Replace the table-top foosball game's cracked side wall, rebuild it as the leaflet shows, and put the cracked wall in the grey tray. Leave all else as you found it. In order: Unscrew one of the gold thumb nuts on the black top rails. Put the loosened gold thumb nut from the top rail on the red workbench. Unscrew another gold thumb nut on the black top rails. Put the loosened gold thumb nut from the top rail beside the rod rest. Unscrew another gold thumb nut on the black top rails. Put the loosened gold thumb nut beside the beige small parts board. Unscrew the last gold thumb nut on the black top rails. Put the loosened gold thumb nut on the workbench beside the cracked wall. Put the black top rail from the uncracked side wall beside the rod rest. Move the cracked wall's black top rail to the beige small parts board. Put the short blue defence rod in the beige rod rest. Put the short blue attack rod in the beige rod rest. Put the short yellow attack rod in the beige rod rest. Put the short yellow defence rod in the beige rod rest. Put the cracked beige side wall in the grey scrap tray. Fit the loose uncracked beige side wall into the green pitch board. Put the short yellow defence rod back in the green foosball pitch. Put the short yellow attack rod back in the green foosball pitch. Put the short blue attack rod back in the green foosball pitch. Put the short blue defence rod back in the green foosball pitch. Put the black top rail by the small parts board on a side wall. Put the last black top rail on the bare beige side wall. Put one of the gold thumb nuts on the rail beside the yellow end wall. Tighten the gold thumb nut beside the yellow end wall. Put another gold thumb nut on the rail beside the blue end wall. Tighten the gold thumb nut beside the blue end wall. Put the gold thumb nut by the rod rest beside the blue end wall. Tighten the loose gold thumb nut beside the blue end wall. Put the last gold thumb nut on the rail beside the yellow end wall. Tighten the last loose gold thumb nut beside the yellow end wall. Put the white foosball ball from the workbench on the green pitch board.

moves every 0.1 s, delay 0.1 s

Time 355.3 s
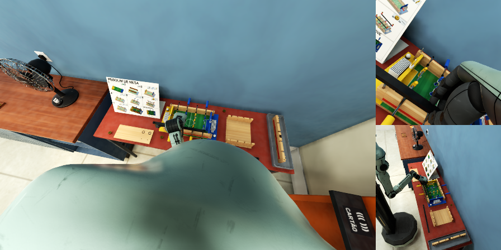C562 R492698353502600496522503597011t518537649i530567650m508567650r487552567e506666241 E520562

R526515501
R512517500
R502514500
R499508500
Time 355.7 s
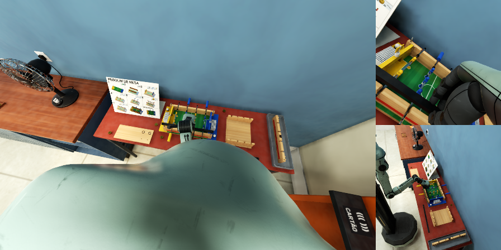C562 R501703354502600496522503597011t518537649i530567650m508567650r487552567e505666239 E520562

hold
hold
R500503500501501499500
R500507500
